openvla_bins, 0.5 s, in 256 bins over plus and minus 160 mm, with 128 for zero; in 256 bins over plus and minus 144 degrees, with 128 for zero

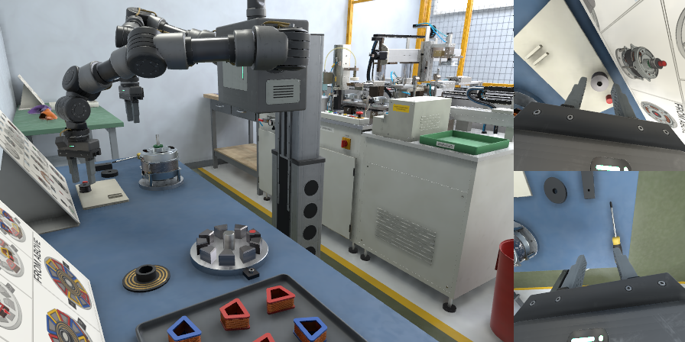R -464 -196 1379, 1 96 29, -64 -22 74, 50. L -517 24 1095, 1 96 29, -97 -7 25, 46. Base. Camera 390, -1 -95 -30

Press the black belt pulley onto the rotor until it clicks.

128 128 128 128 128 128 116 129 142 132 128 128 128 106 128 128 128
